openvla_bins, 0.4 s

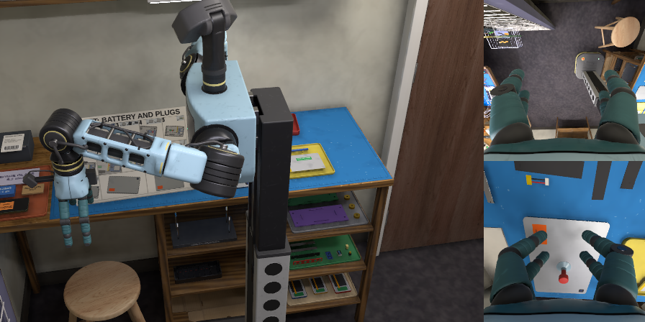R -85 -64 2334, -1 81 59, 96 -16 23, 50, tips 18 -32 131, 19 33 131, -19 33 131, -19 -33 131. L -342 122 1275, -1 81 59, -16 -58 80, 112, tips 19 66 131, 19 -66 131, -19 -66 131, -19 66 131. Base. Camera 2227, 1 -81 -59

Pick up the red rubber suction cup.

134 140 117 127 136 133 114 128 128 128 128 128 128 128 128 128 128 128 128 128 128 128 128 128 128 255 128 128 128 128 128 128 128 128 128 128 128 128 128 128 128
